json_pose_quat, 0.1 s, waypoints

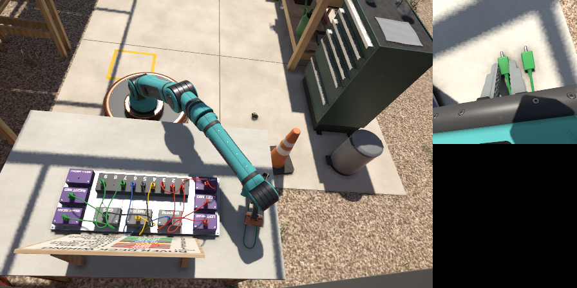R 699 695 857, -44 1 -90, 2 100 0, 16. Camera 1151 457 1889, -53 4 -85, -15 98 14
{"arm": {"position": [0.699, 0.695, 0.857], "rotation": [0.226, -0.011, -0.974, -0.004], "gripper": 0.016}}

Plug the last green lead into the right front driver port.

{"arm": {"position": [0.698, 0.695, 0.858], "rotation": [0.223, -0.017, -0.975, -0.004], "gripper": 0.000}}
